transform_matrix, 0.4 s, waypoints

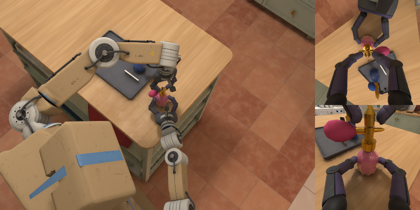R 494 182 39, 52 79 -34, 83 -55 -1, 47, tips 0 -31 145, 0 32 146. L 498 188 131, -1 -1 -100, -95 32 0, 20, tips 0 18 146, 0 -18 147. Base. Camera 44 -206 1298, 30 27 -91, 75 -66 5
right matrix: 0.190 0.835 0.517 0.494 0.277 -0.550 0.788 0.182 0.942 -0.007 -0.336 0.039; gripper: 0.047; thumb: 0.000 -0.031 0.145; index: 0.000 0.032 0.146
left matrix: -0.321 -0.947 -0.008 0.498 -0.947 0.321 -0.009 0.188 0.012 0.005 -1.000 0.131; gripper: 0.020; thumb: 0.000 0.018 0.146; index: 0.000 -0.018 0.147
base: 0.000 0.000 0.000

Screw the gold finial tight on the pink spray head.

right matrix: 0.191 0.835 0.516 0.495 0.277 -0.550 0.788 0.182 0.942 -0.007 -0.336 0.039; gripper: 0.032; thumb: 0.000 -0.014 0.141; index: 0.000 0.008 0.139
left matrix: -0.323 -0.946 -0.008 0.498 -0.946 0.323 -0.011 0.187 0.013 0.004 -1.000 0.131; gripper: 0.010; thumb: 0.000 0.014 0.146; index: 0.000 -0.012 0.147
base: 0.000 -0.001 0.000
